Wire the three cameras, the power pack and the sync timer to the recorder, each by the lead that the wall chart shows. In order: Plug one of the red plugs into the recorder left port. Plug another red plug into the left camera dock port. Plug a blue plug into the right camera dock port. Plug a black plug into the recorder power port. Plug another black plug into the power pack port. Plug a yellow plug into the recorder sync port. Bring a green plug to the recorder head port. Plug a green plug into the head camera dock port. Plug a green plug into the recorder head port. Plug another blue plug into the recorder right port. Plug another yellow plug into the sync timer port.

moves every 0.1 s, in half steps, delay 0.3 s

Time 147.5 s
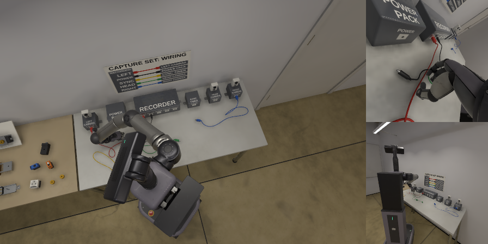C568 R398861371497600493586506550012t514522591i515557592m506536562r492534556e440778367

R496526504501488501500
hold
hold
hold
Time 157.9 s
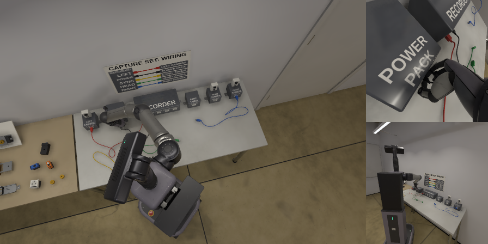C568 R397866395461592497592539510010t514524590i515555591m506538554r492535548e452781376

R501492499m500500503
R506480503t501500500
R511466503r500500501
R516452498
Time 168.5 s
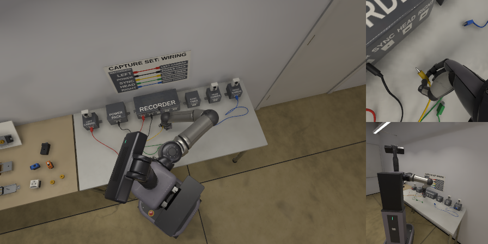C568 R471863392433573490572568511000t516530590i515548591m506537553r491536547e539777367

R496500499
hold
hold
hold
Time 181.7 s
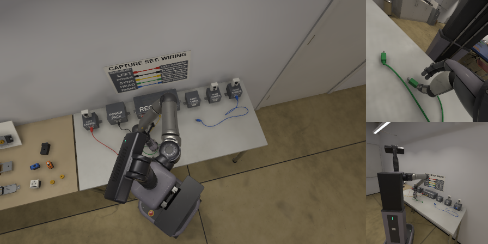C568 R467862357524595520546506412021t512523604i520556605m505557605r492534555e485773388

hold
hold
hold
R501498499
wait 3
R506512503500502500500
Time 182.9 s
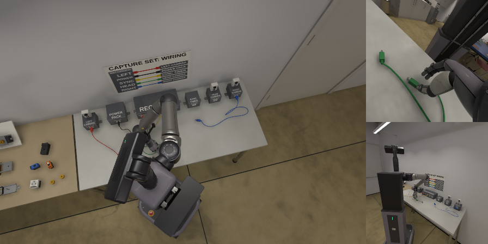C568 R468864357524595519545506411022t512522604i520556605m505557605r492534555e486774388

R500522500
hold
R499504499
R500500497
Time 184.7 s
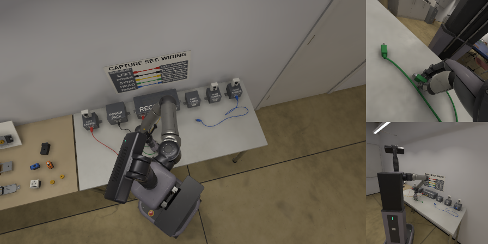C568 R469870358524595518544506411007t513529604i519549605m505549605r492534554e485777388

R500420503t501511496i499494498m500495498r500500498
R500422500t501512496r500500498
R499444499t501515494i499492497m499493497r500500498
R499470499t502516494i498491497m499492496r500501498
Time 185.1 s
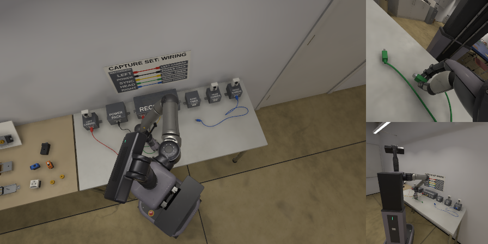C568 R469861359524595518544506411007t513529604i520549605m506549604r492534551e490772388

R499488499t501514495i498492497m500493497r500501498
Rt501511497i499494498m500494498r500501498
Rm500495498
Rr500501499
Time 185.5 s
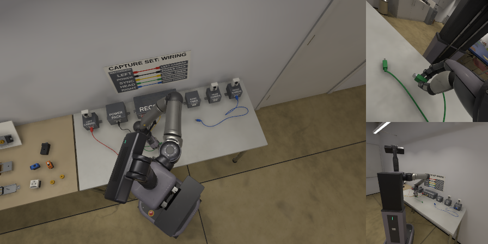C568 R469854359524595518544506411007t513529604i519549605m505549605r492535549e493769389

R500498500t501510496i499495498r500501499
R506490514502490504500t501509497m499496498
R516480532503478508500
R524476545512464520500t501510497m500495498
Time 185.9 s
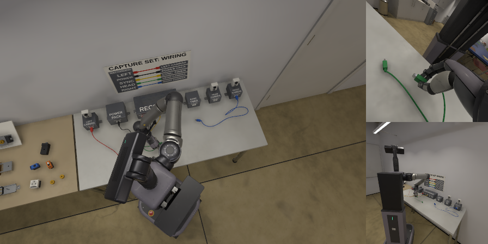C568 R469854359524595518544506411007t512529604i520549605m505549605r491536547e493769389

R531482549520454528500t501512496i499494498m500494497
R531488549529450536500t501515495i499493498m500493497
R531496546531448540500t502517494i499492497m499492496
R529500545531450543500t502517493i499491497
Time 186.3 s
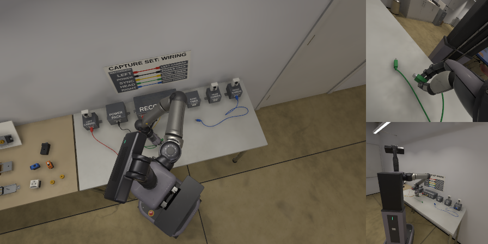C568 R472851366510596526559515421008t512528604i520549605m505549605r491536547e503766387

R529504542529452547500t502516494e663552402
R529508542527454550500i498492497e663554370
R531510543525454552500e651538348
R531510546524454553500t501514495m500493497
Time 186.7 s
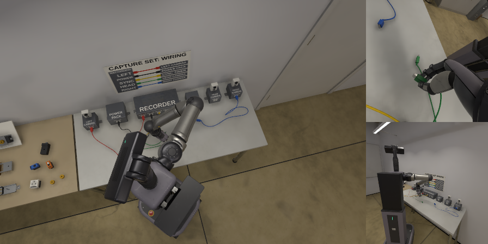C568 R477851375475588540571545446007t513529604i520549605m504549605r491536547e527771378

R528512546522454555500i499493497
R528516546518456556500m500494497
R527522548517458558500t501513495
R522518543512468548500
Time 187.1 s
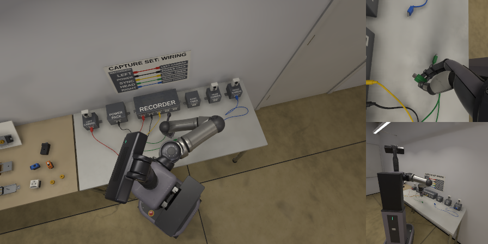C568 R481853382438568538563573472007t512529604i520549605m505549605r491536547e550776352

R516514535509478537500
R508510527505484527500t502516494i498492497m500492496
R505510521503486523500t501511496i499494498m500495497
R506510522503488520500e478474543
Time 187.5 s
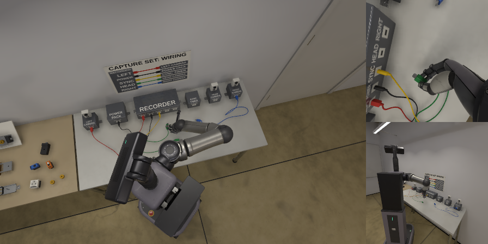C568 R485856389414544526542590490007t512529604i520548605m505549605r491536547e554771344

R510510527503488520500e495506511
R512514534503486523500t501512496m500494498e513562463
R508516535501482531500t501514496i499493498m500493498e517606436
R502518535501480537500t501514495e504622440
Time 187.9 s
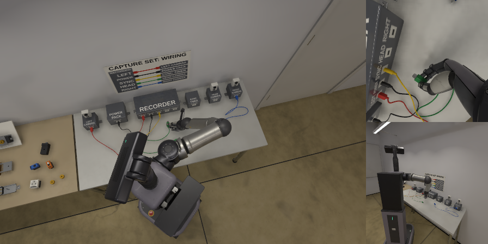C568 R487858394407532520531595494007t512529604i520549605m505549604r491536547e552766351

R499522535501482537500t502516494i498492497m500491496e488612461
R499522535502488532500i498491497e477594481
R498518526502494521500t501510497i499494498m499494497
Ri499495498
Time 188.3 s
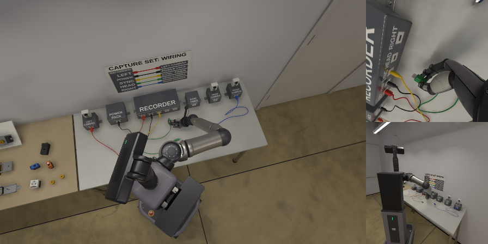C568 R488861400401513510512599496007t512529604i520548605m506549605r491536547e553785341

Rt501509497
Ri499496499m500495498
Rt502509497
hold
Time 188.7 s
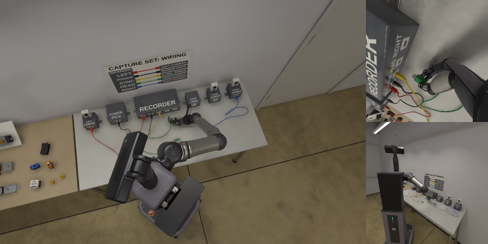C568 R488864404400503507503600497007t512528604i520548605m505549605r491536547e550793340

Ri499495498
hold
R497498500
hold
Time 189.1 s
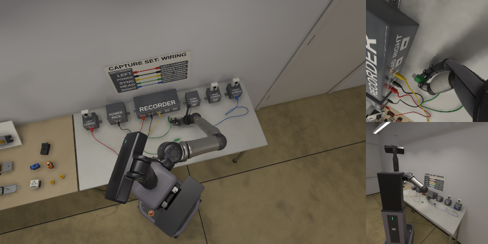C568 R488864404400503507503600497008t513528604i520549605m506549605r491536547e550793340

hold
R492504517501498501500
R488508533501496501500
R485510547
R487510548500496500500
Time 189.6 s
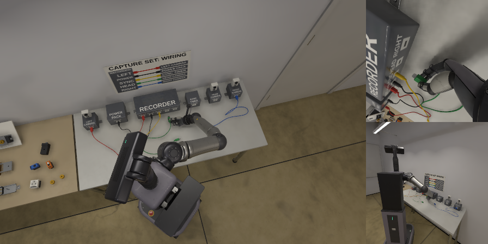C568 R488864404400503507503600497008t513528604i520548605m506549605r491536547e550793341

R490506540
R492502528
hold
hold
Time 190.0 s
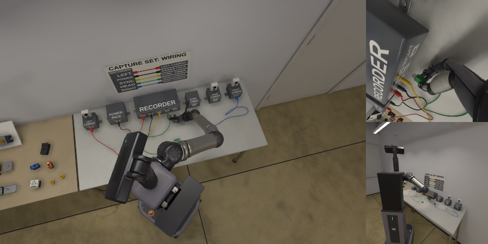C568 R486866412400502505502600498008t513528604i520548605m506549605r491536547e545797347

hold
R500502500
R501504501
hold
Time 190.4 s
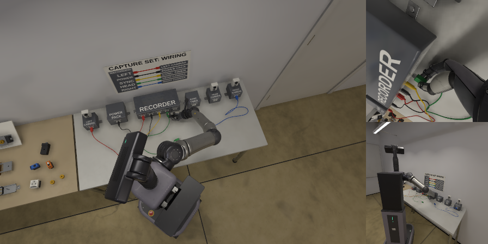C568 R485866414400502505502600498008t513528604i520548605m506549605r491536547e545798348

R499502504
R497500506
R497500509t501511496
R496500510t501513496i499494498m499494497
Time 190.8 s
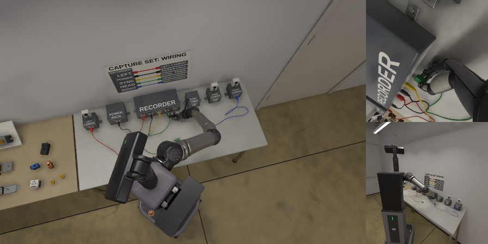C568 R486866415400502505502600498008t513528604i520548605m506548605r491536547e544798349

R496500510t501510497i499496499m499496498
R495500511t502512496i499495498m500495497
R496498513t503513496i499494498m500494497
Rt504515495
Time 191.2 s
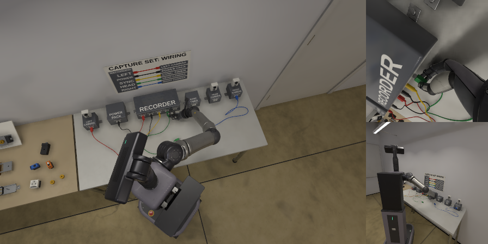C568 R486866416400503505502600498007t512528604i520548605m505548605r491536547e543798350

Ri499494498
Rt504514495i499494498m499493497
R497498503t504512496
Rt503510497
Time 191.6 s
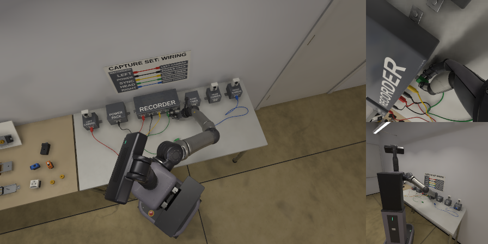C568 R485867417400503504502600497004t511531603i520547605m505547604r491536547e543799351

Rt503509497m500494497
Rt503509497i499495498
Rt503508498i499496499m501496499
hold
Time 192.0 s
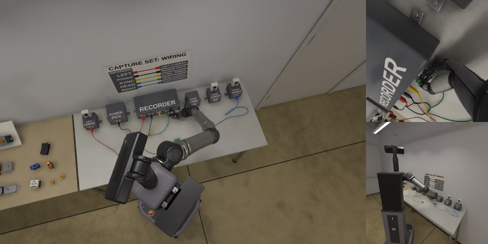C568 R485867417400502505502600498004t512530604i520547605m504547605r491536547e543799351

Rt502507498i499497499m500497499
Rt502506498
Rt502503499i500499500m500498499r500500501
R496500504t502503499m500499499r500499502
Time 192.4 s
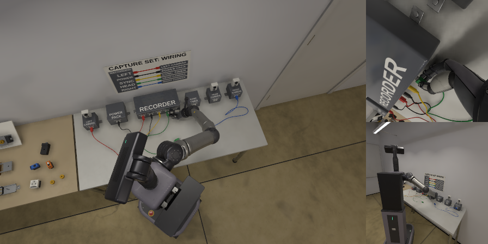C568 R485867417400502505502600498005t512530604i519547605m506547605r491536547e543799351

Ri500499500r500499503
hold
Rt502505499r500499502
Rt502506498i500498499m500498499
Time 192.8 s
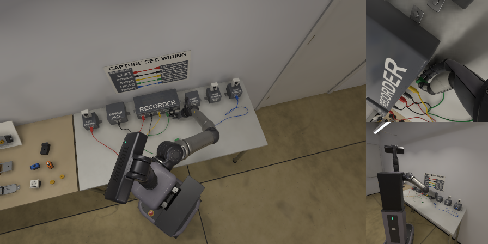C568 R485867417400502505502600498007t512528604i520548606m505548605r492535549e542799351

Rt502507498r500500499
Ri500497499m500497499
R497500503t503515495i499494498m499493497
R497498506t504525489i498488495m499488494
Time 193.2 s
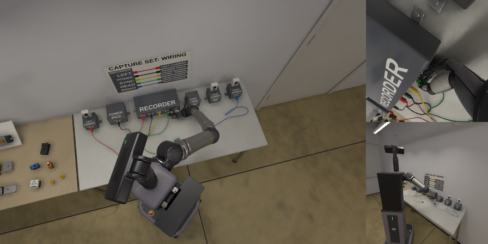C568 R485867418400502505502600498007t512528604i520548605m505548605r492535550e542799351

R497496509t505532483i497485493m499484491
R496496513r500501499
R493494516r500501498
R492494517t507531484
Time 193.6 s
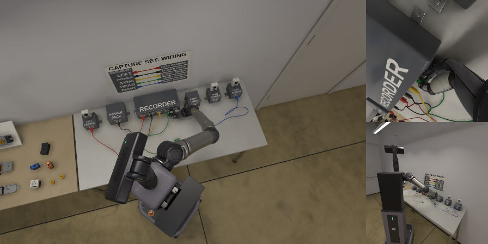C568 R485867418400503504502600498006t511529604i521547605m505548605r491535549e542799351

R492494517501502501500t508531484
hold
hold
R496498507t511531484i495486493m500483490
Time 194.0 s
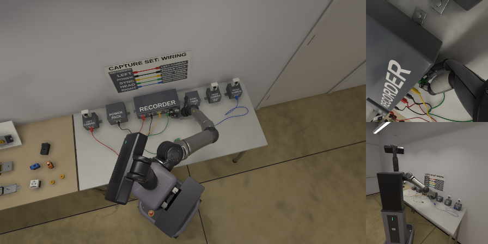C568 R485867419400503504503600497005t509530603i522546605m504548605r491536547e541799352

R499500499
R501502496
R501502496i492485493
hold
